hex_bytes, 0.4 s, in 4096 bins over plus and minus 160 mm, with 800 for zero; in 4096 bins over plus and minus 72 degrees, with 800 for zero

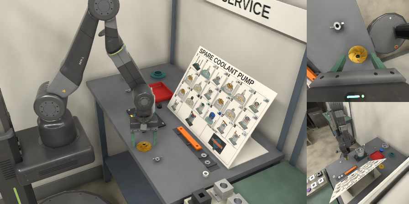R -38 848 977, 0 100 0, -99 0 -12, 77. Base. Camera 873, 0 55 83, 100 0 0

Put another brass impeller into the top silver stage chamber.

80080283A7FC7FF800A39800800800
